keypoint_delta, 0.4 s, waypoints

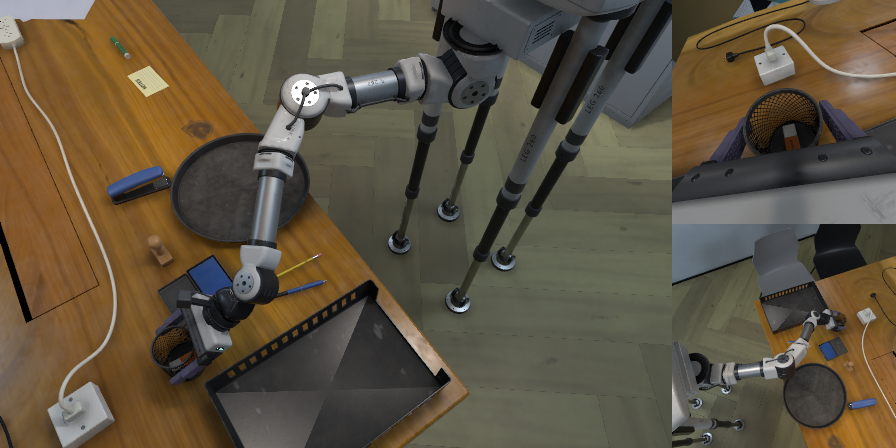R -319 862 281, -77 51 -39, -45 1 89, 94. Camera 934, -1 83 55, 100 1 0

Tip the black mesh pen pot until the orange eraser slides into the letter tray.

R500498500489499523511499478
